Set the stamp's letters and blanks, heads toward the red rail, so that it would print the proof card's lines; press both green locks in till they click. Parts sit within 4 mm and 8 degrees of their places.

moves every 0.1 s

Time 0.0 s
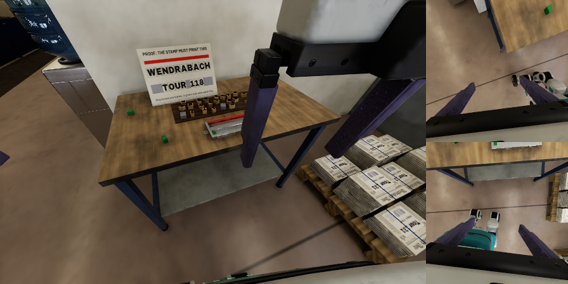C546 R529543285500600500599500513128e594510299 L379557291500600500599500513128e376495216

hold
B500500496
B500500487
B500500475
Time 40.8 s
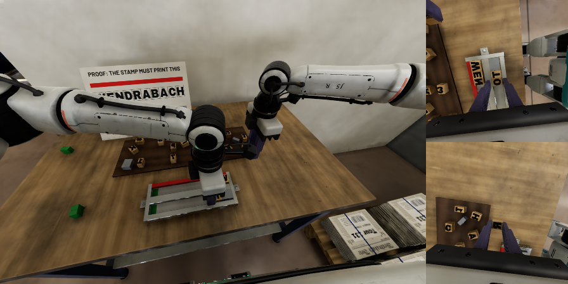C546 R535601334500600500519500402029e601525299 L497605298500600500520500402037e423528294

L494481513500484500500
L488487526500472500500
L482492539500461500500
L477494546500456500500
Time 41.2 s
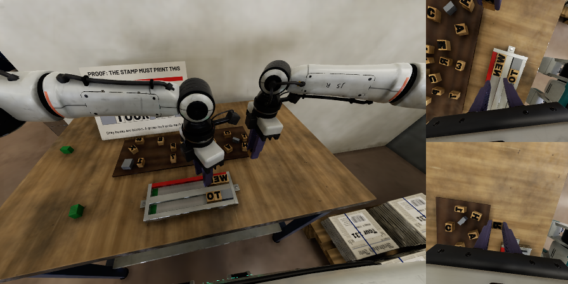C546 R535600334500600500519500402029e601525299 L491600312500600500564500423037e419524292

L476495550500456500500e492496497
L476497551500456500500
L476499552500455500500
L476503552500455500500
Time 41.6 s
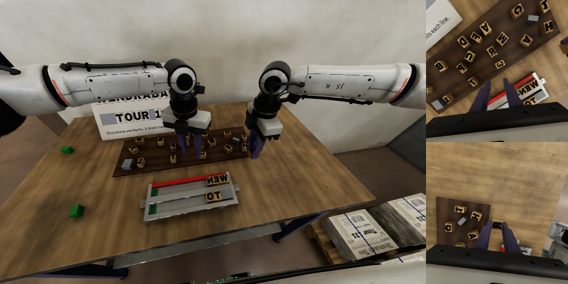C546 R535601334500600500519500402029e601525299 L480599334500600499598499482037e418525292

L476506551501456500500
L478511548501457501500e515507504
L480514543501459501500e520509506
L486513531501468500500e516510505
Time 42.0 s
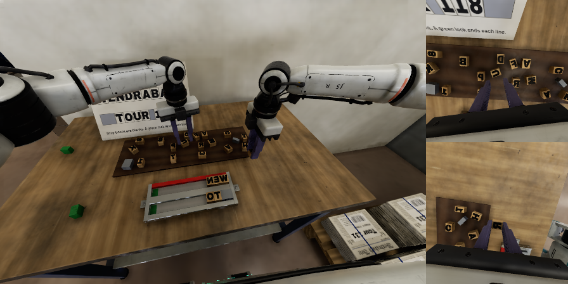C546 R535601334500600500519500402029e601525299 L470604354500600499590500544037e425529294

L492509518501479500500
L498505508501490501500
L500502502
L500500500501501500500
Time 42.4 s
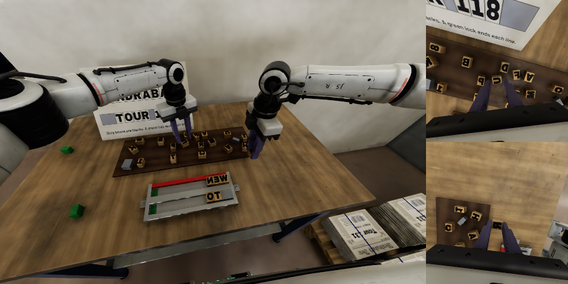C546 R535601334500600500519500402029e601525299 L469606357500600499583500556037e428531295

hold
hold
L501505501
L501511501
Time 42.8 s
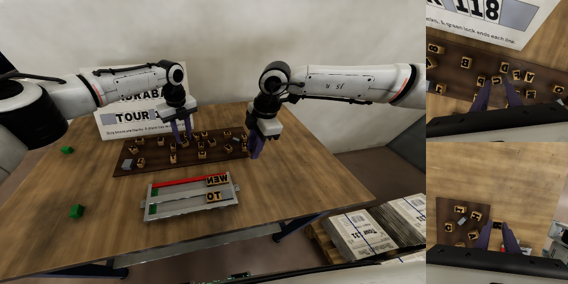C546 R535601334500600500519500402029e601525299 L469607357500600500583500556037e428531295

L500513500
L500511500501501500500
L500509500
L500506500500500500485
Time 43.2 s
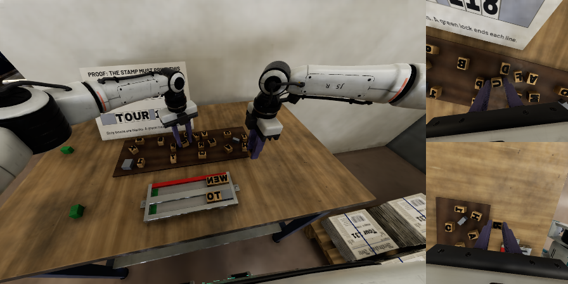C546 R535601334500600500519500402029e601525299 L469611357500600501584500555037e428534295

hold
hold
hold
hold
hold
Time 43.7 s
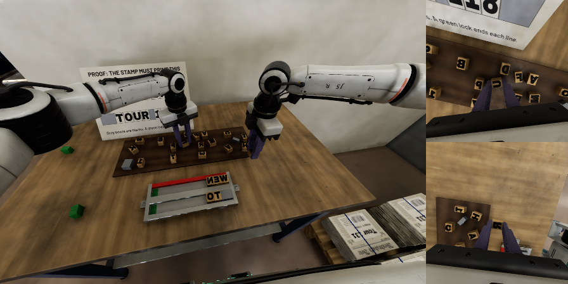C546 R535601334500600500519500402029e601525299 L469612357500600500583500555029e428534295

L500498500
L500489500500500500504
L500479499500501500500
L502477494500507500500
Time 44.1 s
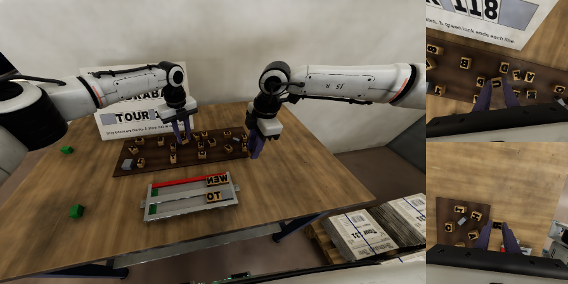C546 R535601334500600500519500402029e601525299 L469606357500600501585499553029e427532295

L505481487500516500500e491485497
L509486473499528501500
L514491460499538501500
L516494452499543500500
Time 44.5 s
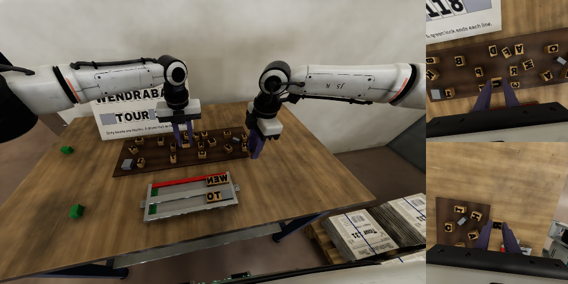C546 R535601334500600500519500402029e601525299 L474600343500600501600500509029e420526293

L518495448499544500500e482491493
L518497447499545500500
L519500446498545500500
L519502447498545500500
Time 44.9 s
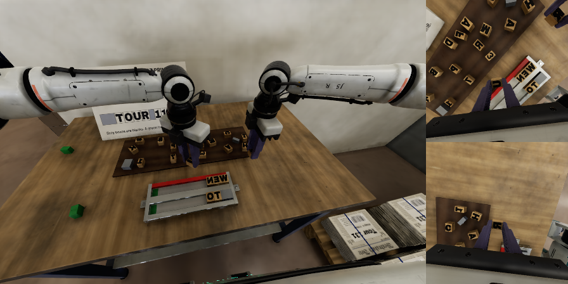C546 R535601334500600500519500402029e601525299 L481599323500600501587501451029e414524290

L519505447499545500500e500500500
L518508450499544500500e505501502
L516510456499541500500e506503503
L511509468499532500500
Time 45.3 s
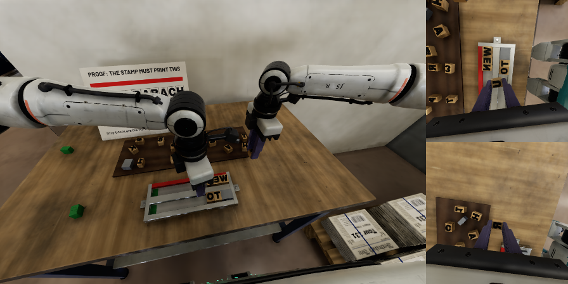C546 R535601334500600500519500402029e601525299 L490603300500600501532501405029e415524291

L506506482499521500500
L503503492499510500500
hold
hold
hold
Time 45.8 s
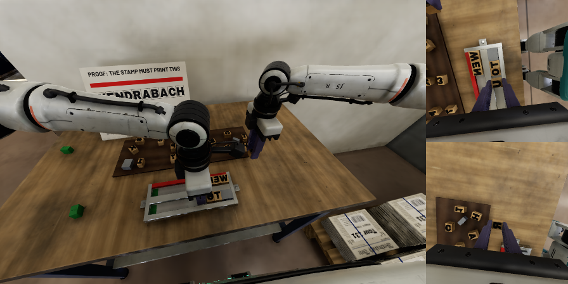C546 R535601334500600500519500402029e601525299 L491604296500600500518500402029e417526291

L501506500500500499500
L502512500500500498500
L501513501
L500511501
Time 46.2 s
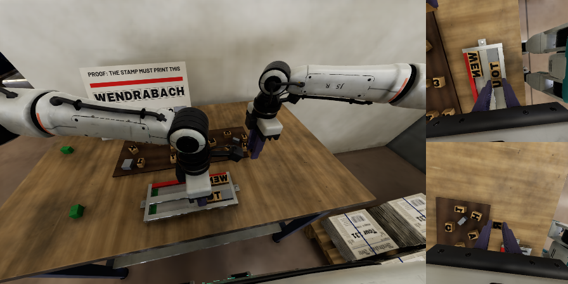C546 R535601334500600500519500402029e601525299 L491608297502600500518499402029e416528292

L501509500
L502507500
L502504500
L502501500500500500515
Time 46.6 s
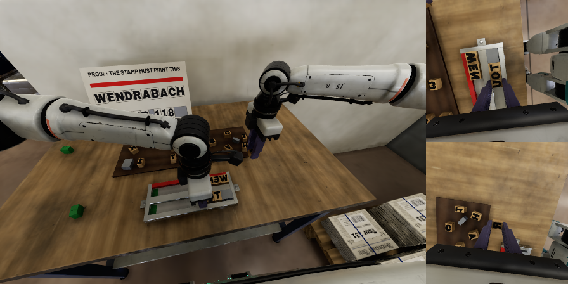C546 R535601334500600500519500402029e601525299 L492611297501600500519500402029e417530292

L502500501500500500508
hold
hold
R501500500 L500499499
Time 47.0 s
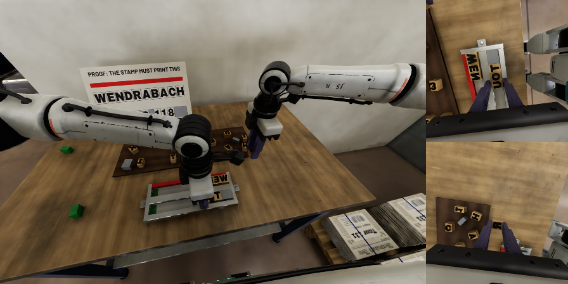C546 R535601334500600500519500402029e601525299 L492611297501600500519500402037e418530292

R502499498 L500490499
R504498495 L499481501
R506497489 L498479507
R506496483501500499500 L495482515
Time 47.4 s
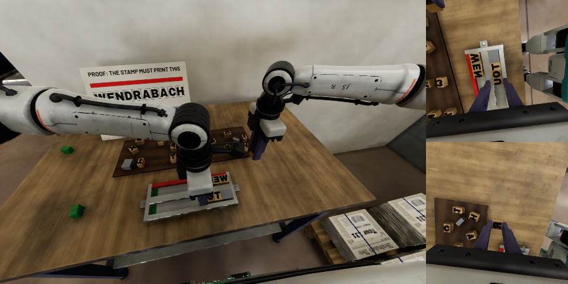C546 R537600332500600500519500402029e603525298 L492604298501600500519500402037e417527292

R501496478 L490487532
R493496476500500499500 L485491547501499500500e493496497
R484497475500500498500 L482493557502498500500e496497498
R475499473 L481494561e500501500
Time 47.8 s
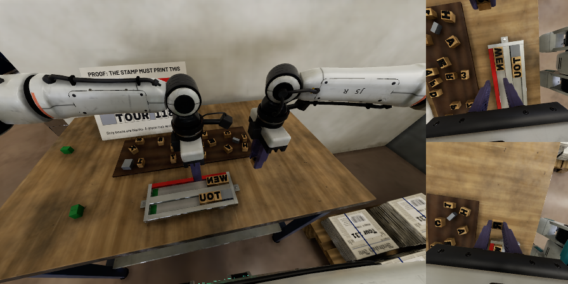C546 R534598322502600502519501402029e604523297 L486599317502600501520501402037e414525291

R464501472500500499500 L480498562502499500500e506505503
R455503471 L480500563503499500500e510505504
R447505470500500499500 L480503563503499500500e517505506
R440506469 L481506562503499501500
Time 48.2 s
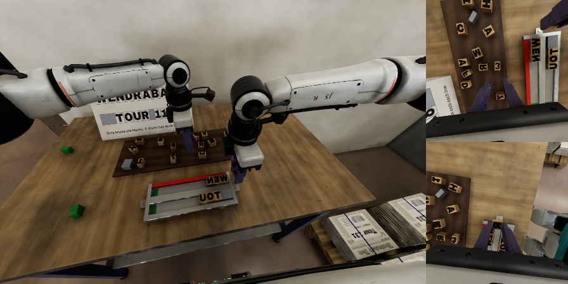C546 R515600309505600502519502402029e586521306 L477599344502600502521502402037e419528293

R439507472500500500500e434496515 L483509555503498501500
R441509475e437500509 L485512548
R451508480501500501500 L489512538503499500500
R466505487 L493510526
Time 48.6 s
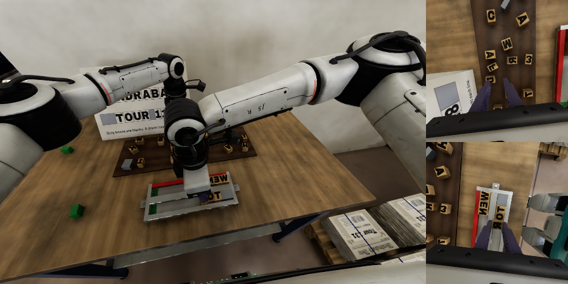C546 R490603297506600503519502402029e559521310 L470604365502600504523504403037e434533296

R481502494500500501500 L497506514
R493501498 L500503506
hold
hold
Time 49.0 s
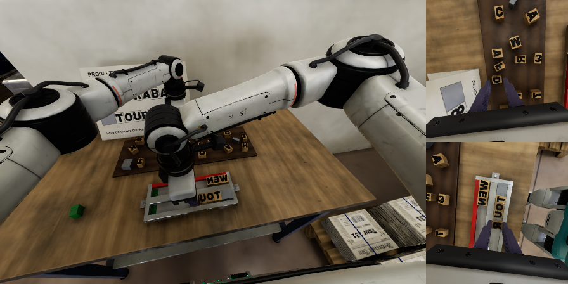C546 R485604295505600503519502402029e554522310 L469605369502600506523505403037e438535296

R500501501 L500501500
R501506501 L500503500
R501511500500501501500 L501505500
R501512500 L501506500500500501500
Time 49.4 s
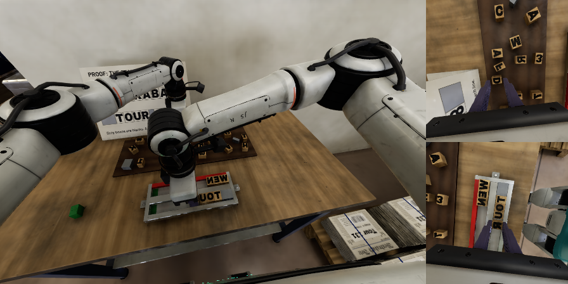C546 R486606295505600503518502402029e554523310 L469606369502600506524505403037e438536296

R501511500 L500506500
R501509500 L500508500
R501507500 L500510501
R502504501 L501509501
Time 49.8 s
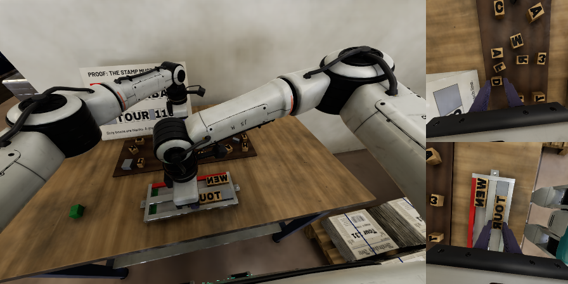C546 R486610295504600503518502402029e554526311 L469610369501600506524506403037e439538296

R502501501501500500514 L501506500501500500485
R502500501501500500507
R501500501 L499501500500500500500
L500500501
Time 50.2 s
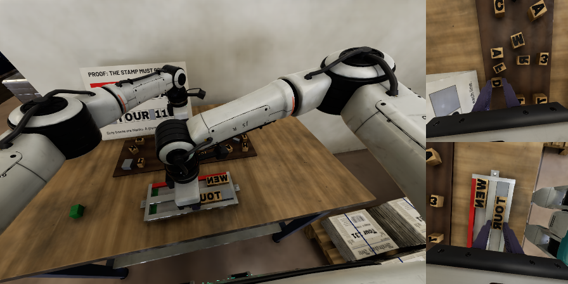C546 R487611296504600504518503402044e555526311 L469611369501600507524506403029e438538296

R500499500 L501499501
R500490499 L500490500
R500481500 L500479499
R503480506500497500500 L498477494500500500504
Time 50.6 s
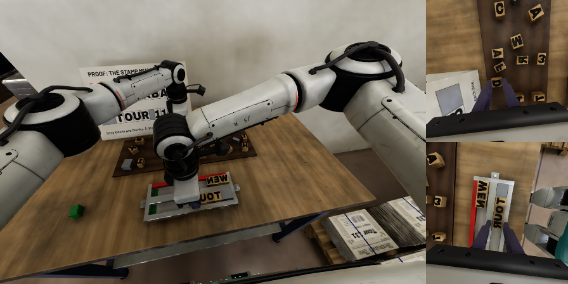C546 R487607296504600504518503402036e555523310 L469607369501600507524506403029e438536296

R508483514499493500500 L497481486
R515487527499488500500 L495487475e461486494
R522491538499484500500 L495492463499501500500e455486490
R528494548499482500500 L498494454e456489487
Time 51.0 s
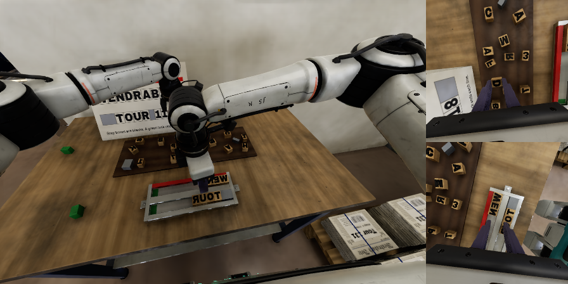C546 R493601307503600503535502406036e565522310 L468601359500600508523507403029e422530294

R531495554498481500500 L503496449498501499500e463491487
R532497556499480500500 L510497447498502499500
R533499556499479500500 L515499447
R533502557499479500500 L523502449499501500500
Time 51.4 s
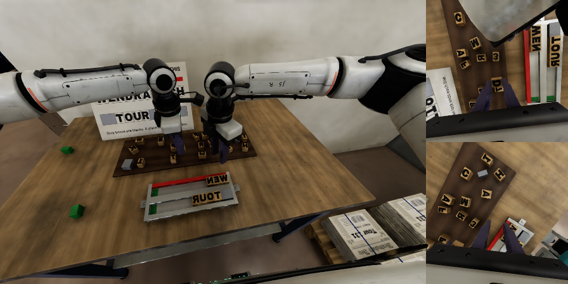C546 R507599332502600501561499421036e577525309 L471599336501600507521507402029e409527288

R533504557500480501500 L529505450499501500500e504496501
R531509554500480501500 L534508453498501500500e513496505
R528513549500480501500 L536509457498501500500
R520514536501484500500 L529508469
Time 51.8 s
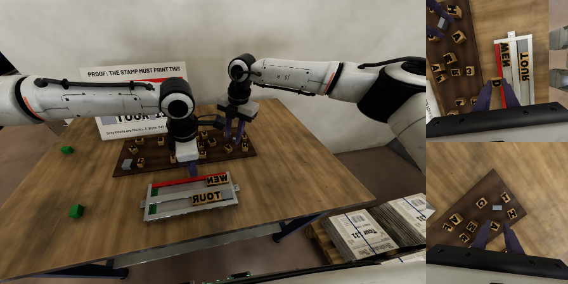C546 R521603355500600499582500443036e579530309 L485602315501600507520506402029e413525290

R512510522501489500500 L519506481499501499500
R504505511501494500500 L510503491
hold
hold
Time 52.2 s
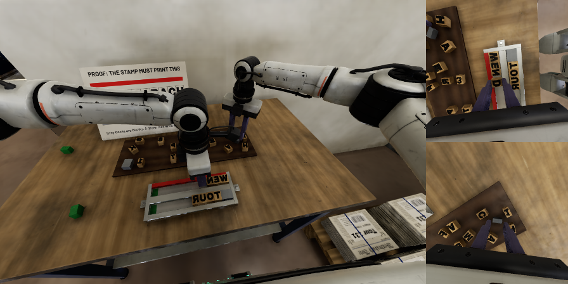C546 R524605361500600499587500452036e578532310 L491604310502600506519505402029e416526292

hold
R500503500 L500506500500500501500
R500505500 L500512500
R500507499 L500513500
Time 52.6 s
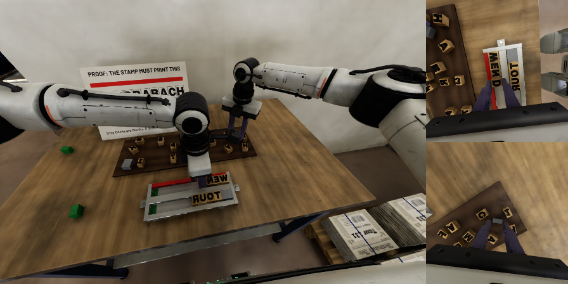C546 R524606361500600500587500451036e578533310 L491606310501600506519506402029e417528292

R500507499501500499500 L500512500
R501508500 L501509500
R500510500500500500500 L501506500
R500509500 L502504500
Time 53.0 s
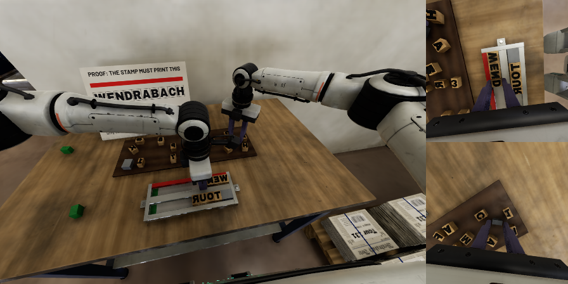C546 R524610361500600501587500451036e578534310 L491610310501600506519506402029e418530292

R500506500500500500486 L502502500500500500514
L502501500500500500508
hold
hold
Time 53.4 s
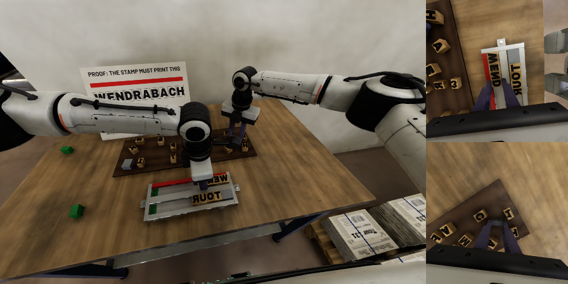C546 R524612361500600501587500451029e578535310 L491610310501600506519506402029e418530293

hold
hold
R500498500 L500498500
R500489500500500500504 L500490500
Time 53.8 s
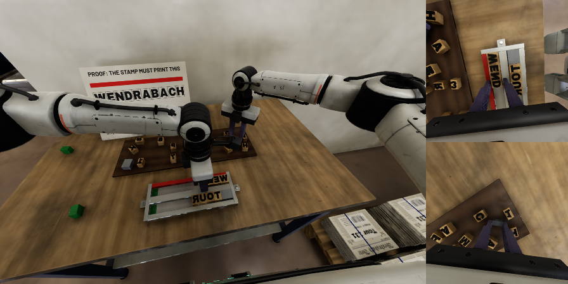C546 R524611361500600501587500451029e578535310 L492610310501600506519505402037e418530293

R500479500 L500482501
R502477496500503500500 L499480506500501500500
R505481489500506500500 L497482515e501490499
R508486479500510500500 L496487531499501500500e506494501
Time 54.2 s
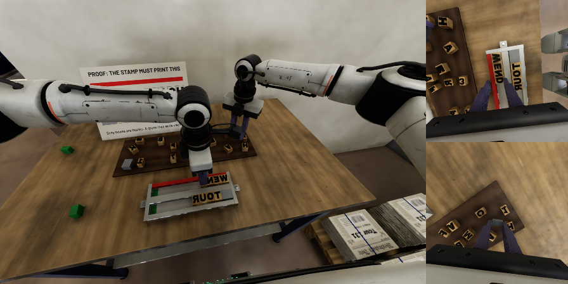C546 R525603359501600501585500448029e581530309 L491603313501600506518506402037e418526292

R509491468499515500500e526489490 L495492546498502501500e511500503
R504495460499517501500 L494496555498502501500e519505506
R497496456499517500500 L494500558498502500500e522508506
R488496454499517500500 L494508557499502500500e529511507
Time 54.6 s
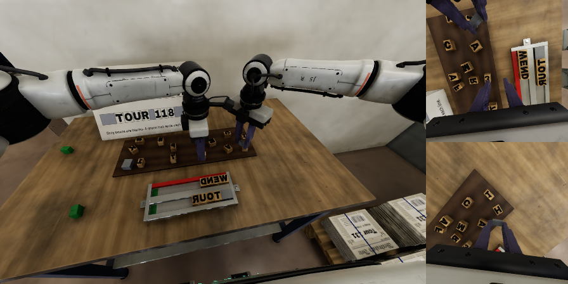C546 R527600343500600502570501429029e592526304 L488600336500600502515501401037e425528294

R479498453499517500500 L494513552499501500500
R469500452499517500500 L495513537500501501500
R459502450498516501500 L497509521
R449503449499516501500 L499505509
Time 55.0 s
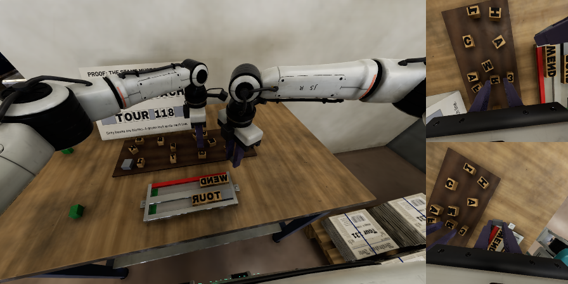C546 R514599321500600501549501413029e587524306 L486605353500600499513499401037e438533296

R443506449499517500500e448493513 L500502503
R438509450499517500500e437496511
R438510455500516501500
R452508468500513502500
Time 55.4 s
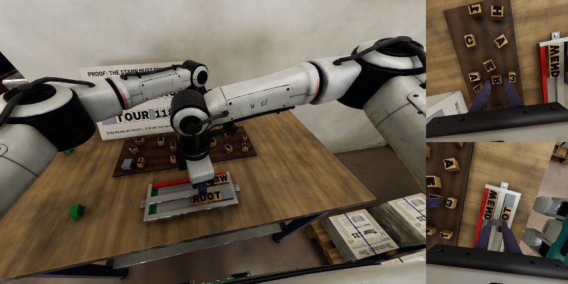C546 R488603299501600501526500404029e560523310 L486605353500600500513500401037e438533296

R471505482500508501500
R487502493500504501500
hold
R500500500
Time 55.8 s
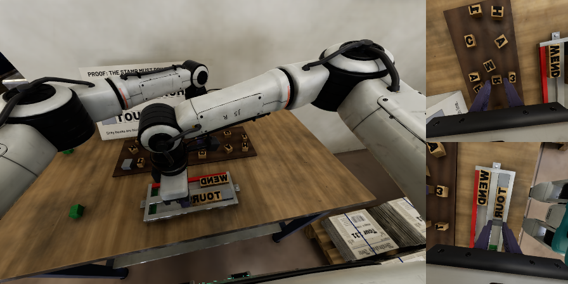C546 R480604294500600501519501402029e552523310 L486605353500600501513501401037e438533296

hold
hold
R501506501 L500502501
R501512500 L500505501499500499500
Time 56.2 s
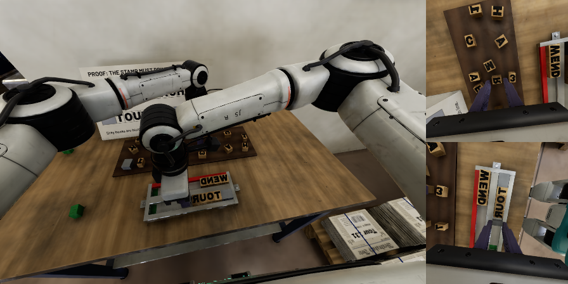C546 R480605294500600501519501402029e552524310 L486606354500600501513501401037e438533296

R501513500 L500507500
R500511500 L500507500
R500509500 L500508500
R501507500 L500510500
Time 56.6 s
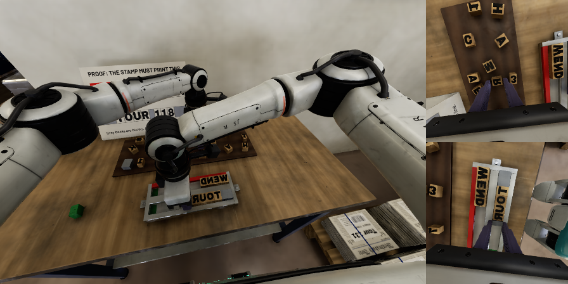C546 R480610294500600501519501402029e552527311 L486609354501600500513500401037e438535296

R502504501 L500509500
R503501501500500500514 L500506500500500500485
R503501501500500500508
hold
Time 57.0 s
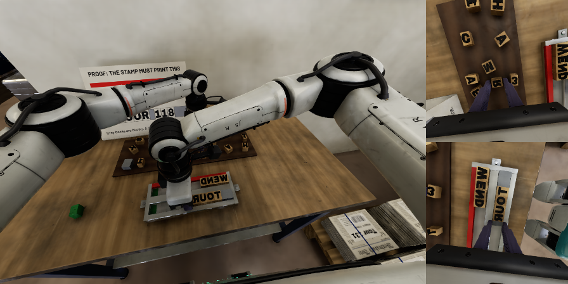C546 R481611295500600500519500402034e553527311 L486612354500600500513500401037e438537296

hold
hold
hold
R499498500 L500498500
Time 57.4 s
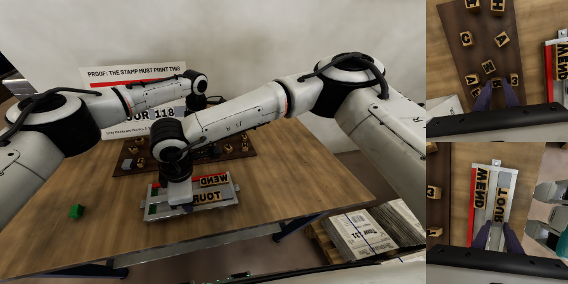C546 R481611295500600500519500402037e553527311 L486612354500600500513500401029e438537296

R499490500 L500489500500500500504
R502482501500501500500 L500480500
R511480504500508500500 L500478500
R524482510500516500500 L500482500
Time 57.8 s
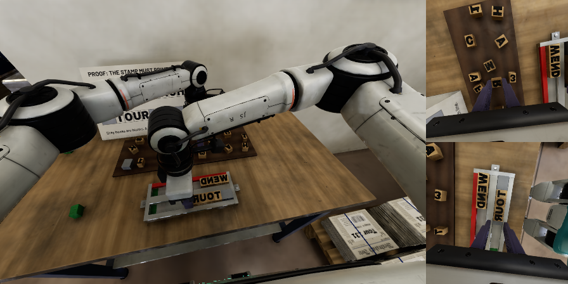C546 R483605295500600501513501401037e555524311 L486605354501600500513500401029e438534296

R546488522500529500500 L500490500
R565493533500540500500
R571495538499545500500e571495485
R567495539499546500500e562496480 L500500499
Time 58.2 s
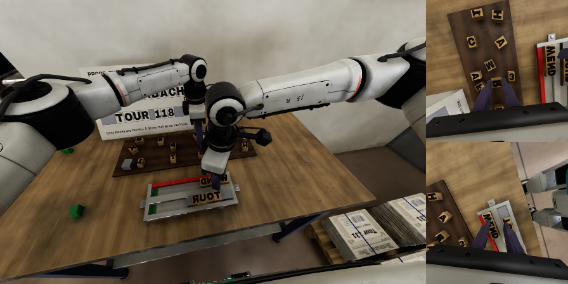C546 R508601308499600500459500409037e582521307 L486602353501600500513500401029e438532296

R557496539500546499500e548499480 L499499493e493495500
R547498538500546499500e534501484 L499498485500499500500e486493498
R535499537500546499500e519500490 L499496469e473492497
R524499536500546499500e508499496 L498495453500499500500e464490493
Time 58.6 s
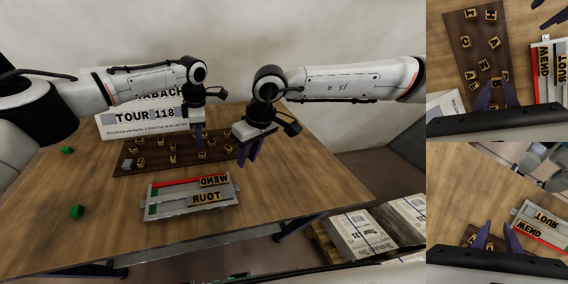C546 R529599325499600500409499458037e599521300 L486601346500600500514500401029e430530295

R512501534501546499500e497500502 L498496443499498500500e465492492
R502503532501546499500e488500507 L498500439498498500500e469493491
R490505531500546500500e478500512 L498505441498498500500
R479506530500546500500 L498509446498498500500
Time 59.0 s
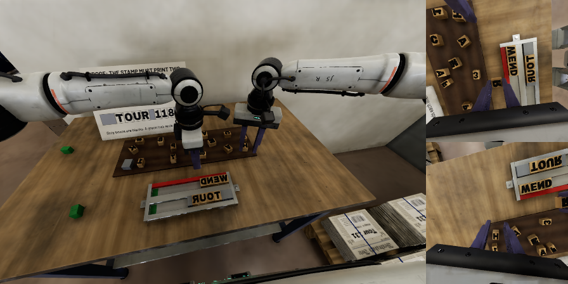C546 R530600340500600499404500527037e594521302 L486601321500600501517501401029e416526291

R471510527501545499500 L499508462
R467513523501543500500 L499506479499499500500
R472511516501533500500 L500504491
R482507508501521500500 L500501497
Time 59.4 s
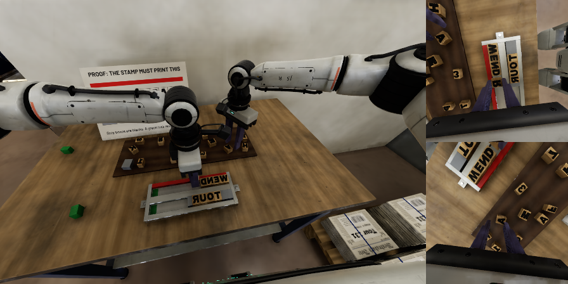C546 R518605350500600499438501578037e579524308 L485604309500600500519500402029e413527290

R491503503501510500500
R498501501501503500500
hold
hold
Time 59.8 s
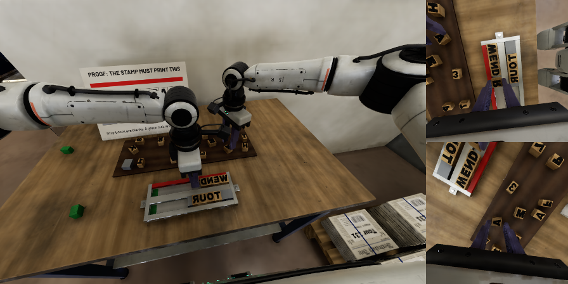C546 R516606351500600500446500584037e577524309 L485604309500600500519500402029e413527290

R499502499 L501507500
R499505499500499501500 L501513500500500499500
R500506499 L500513500
R500506500499499500500 L500511500
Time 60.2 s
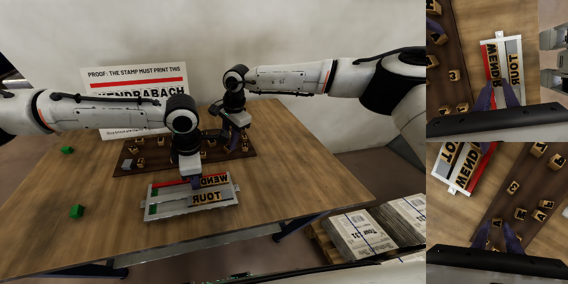C546 R516608350500600500445499583037e577525309 L485608309501600500519500402029e413530290

R500508500 L501509500
R500510500 L501507500
R500508500 L502504500
R500505499501500500485 L502501501500500500514
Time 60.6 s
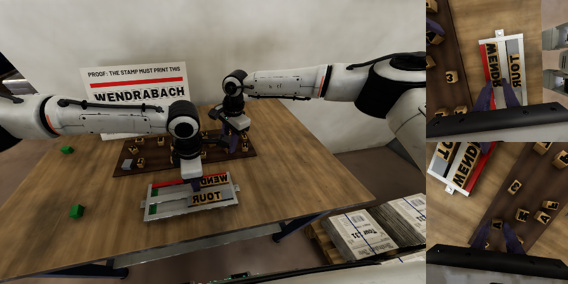C546 R516611350500600499444500583037e576527310 L486611309501600500519500402029e413531291

R500503500 L502501501500500500508
hold
hold
hold
